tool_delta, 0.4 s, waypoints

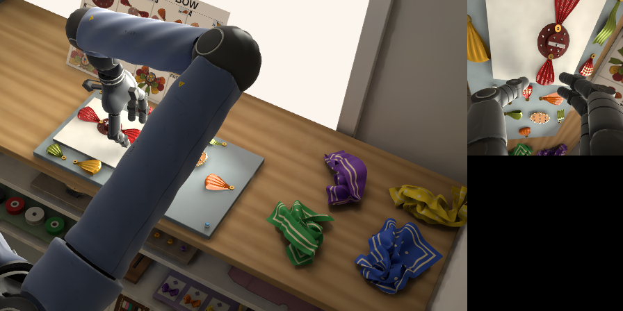R -146 1344 1333, 20 97 11, 31 -17 93, 55, tips 0 -42 178, 15 35 178, -15 35 178. Camera 1416, 6 73 68, 100 -8 0

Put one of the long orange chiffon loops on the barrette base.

R483509495501507468495t500505499i500500500m500500500
